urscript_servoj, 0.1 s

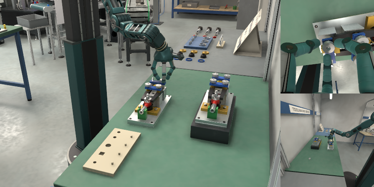R joints 11 36 61 40 -93 97, 582 -30 132, 1 -1 -100, -26 -97 1, 34, tips 0 -25 152, 22 13 152, -22 13 152. Torso joints 838. Base. Camera 1481 -1060 699, -65 63 -43, 70 71 -2
servoj([0.1965, 0.6225, 1.0725, 0.6906, -1.6195, 1.6934])
rq_move(197)
set_thumb([0.000, -0.025, 0.152])
set_index([0.022, 0.013, 0.152])
set_middle([-0.022, 0.013, 0.152])
set_torso([0.838])
set_base([0.000, 0.000, 0.0000])

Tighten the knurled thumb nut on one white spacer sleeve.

servoj([0.1889, 0.7512, 0.8231, 0.6609, -1.8195, 1.2657])
rq_move(196)
set_thumb([0.000, -0.025, 0.153])
set_index([0.021, 0.012, 0.152])
set_base([0.000, 0.000, -0.0002])
